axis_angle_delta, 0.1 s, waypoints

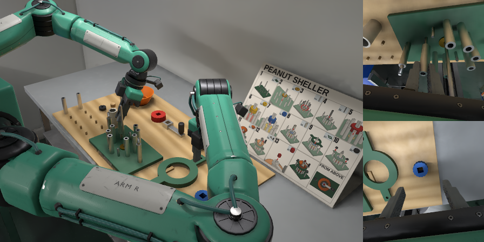R 483 -382 150, 0 0 -100, -17 -98 0, 70. L 513 8 118, -39 20 -90, -46 -89 0, 14. Camera -71 -777 723, 63 55 -54, 66 -75 1

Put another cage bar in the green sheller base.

right position: 0.0 0.0 -0.1; rotation: -0.83 0.52 0.19 0.4; gripper: 7.1
left position: 0.1 -0.1 -0.7; rotation: -0.92 -0.39 -0.05 0.3; gripper: 1.1
